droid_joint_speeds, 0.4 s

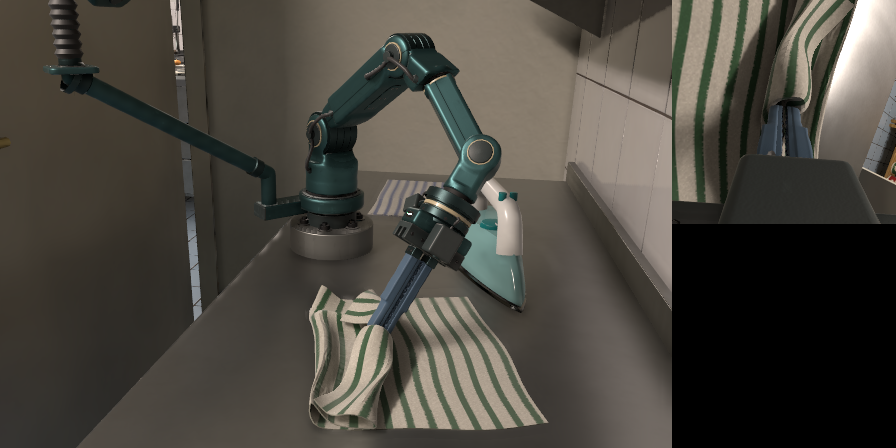R joints -2 49 90 -47 55 56, 350 -153 41, -2 -60 -80, -35 -75 57, 3. Camera 867 -557 379, -80 52 -31, 55 84 0

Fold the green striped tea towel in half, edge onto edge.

[-0.28, 0.11, -0.46, 0.28, 0.42, -0.09, 1.00]
